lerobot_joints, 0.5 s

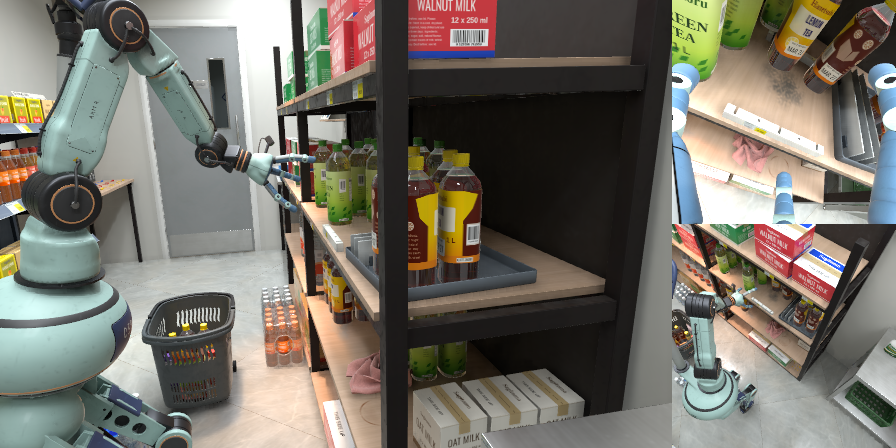R joints -35 9 130 55 -47 57, 498 188 1036, 91 -5 -41, -6 -100 0, 142, tips 0 -82 147, 71 41 147, -71 41 147. Torso joints 221. Base. Camera 292 -1009 1204, 24 94 -24, 97 -26 -4
{"j1.pos": -35.0, "j2.pos": 9.3, "j3.pos": 130.3, "j4.pos": 54.9, "j5.pos": -47.3, "j6.pos": 57.3, "grip.pos": 100, "thumb_x.pos": 0.0, "thumb_y.pos": -82.0, "thumb_z.pos": 146.6, "index_x.pos": 70.8, "index_y.pos": 40.8, "index_z.pos": 146.7, "middle_x.pos": -70.9, "middle_y.pos": 40.9, "middle_z.pos": 146.6, "t1.pos": 221.0, "forward.pos": 0.0, "left.pos": 0.0, "turn_left.pos": 0.0}

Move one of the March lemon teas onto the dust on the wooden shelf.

{"j1.pos": -28.2, "j2.pos": 14.7, "j3.pos": 118.9, "j4.pos": 54.7, "j5.pos": -37.7, "j6.pos": 52.4, "grip.pos": 100, "thumb_x.pos": 0.0, "thumb_y.pos": -81.8, "thumb_z.pos": 146.7, "index_x.pos": 70.7, "index_y.pos": 40.7, "index_z.pos": 146.8, "middle_x.pos": -70.7, "middle_y.pos": 40.7, "middle_z.pos": 146.8, "t1.pos": 221.0, "forward.pos": -0.2, "left.pos": 0.0, "turn_left.pos": 0.0}
